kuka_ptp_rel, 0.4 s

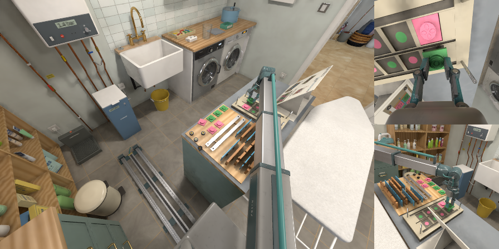R joints -28 91 240 266 2 -87 37, 914 468 915, 5 6 -100, 15 99 7, 32. Torso joints 630. Base. Camera 6 225 1613, 42 45 -79, 73 -68 0

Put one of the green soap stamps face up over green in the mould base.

PTP_REL {A1 0.13, A2 -0.27, A3 0.8, A4 0.7, A5 0.10, A6 0.32, A7 -0.03}
GRIP(0.2)
